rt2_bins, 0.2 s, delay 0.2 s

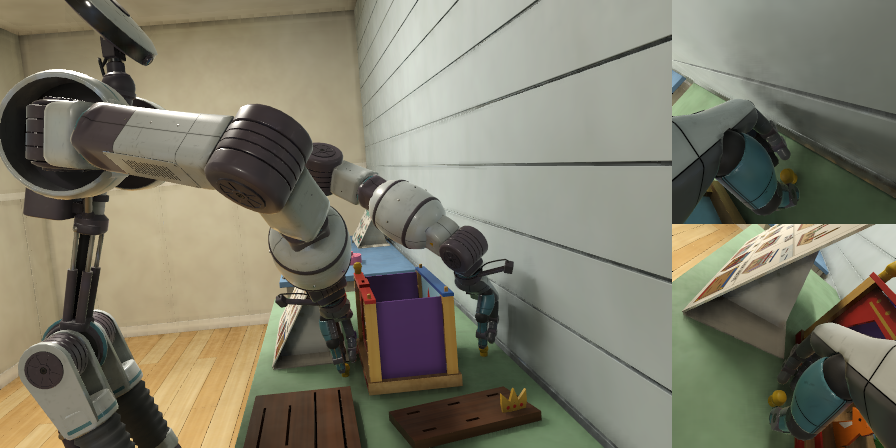R 509 -22 801, 10 -3 -99, 25 97 0, 36, tips 21 30 153, 30 86 154, 5 87 155. L 859 15 806, -8 -9 -99, -50 -86 12, 36, tips 22 -30 154, 30 -86 154, 6 -86 154. Base. Camera 474 -1225 1252, 4 99 -11, 100 -5 -9

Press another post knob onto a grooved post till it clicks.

0 128 129 126 128 130 128 177 128 128 128 128 128 128 128 128 128 127 128 124 130 128 128 177 128 128 128 128 128 128 128 128 128 128 128 128
